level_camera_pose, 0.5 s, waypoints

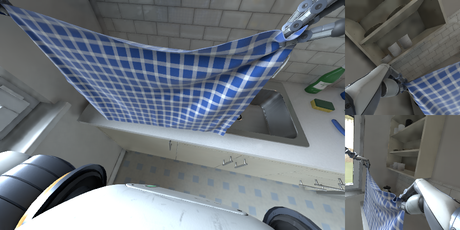R 199 95 220, -69 71 13, -36 -50 79, 0, tips 15 41 125, 22 50 126, 4 48 126, -12 47 122, -27 49 109. L -374 91 336, 16 92 35, -18 38 -91, 0, tips 15 -47 124, 28 -50 126, 3 -49 126, -13 -47 122, -28 -49 109. Head 11 58. Camera 1518, 0 85 53, 100 0 0
R550524305431571513464450579000t500500500i500500500m500500500r500500500l500500500 L406523334516592535482538409000t500500500i500500500m500500500r500500500l500500500 E500500

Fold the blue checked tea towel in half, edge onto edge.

Rt504528487i498484494m501492496 L407522334516592535483538409000t503476489i491515493m502509495r500499500 E553471
